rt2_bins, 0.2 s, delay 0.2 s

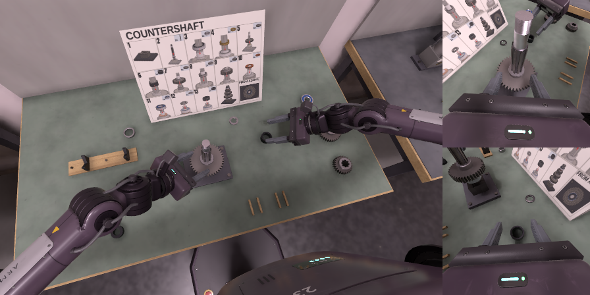R 468 -167 916, 30 70 -64, 92 -39 0, 62. L 402 97 971, 36 -68 -64, -89 -46 0, 60. Base. Camera 222 103 1577, 33 -13 -94, -26 -96 5

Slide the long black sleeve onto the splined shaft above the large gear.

0 128 128 124 128 128 128 116 141 152 133 134 132 145 115 128 128 128
